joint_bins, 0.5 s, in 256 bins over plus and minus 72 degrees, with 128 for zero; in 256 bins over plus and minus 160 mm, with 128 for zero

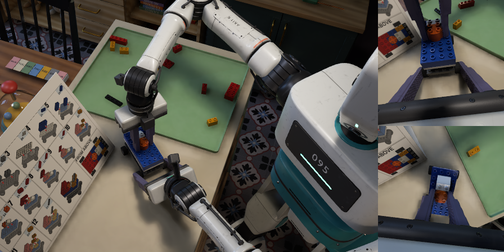R joints -45 103 42 117 -84 83 125, 372 -383 93, 0 0 -100, -100 -1 0, 31. L joints 75 -12 -102 72 85 -27 -8, 372 -330 19, 0 -76 -64, -100 1 0, 89. Torso joints 354. Base. Camera 658 230 1110, -34 -48 -81, -85 52 5

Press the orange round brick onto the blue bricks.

130 128 129 128 130 130 128 0 128 128 128 129 127 128 129 159 128 128 128 128
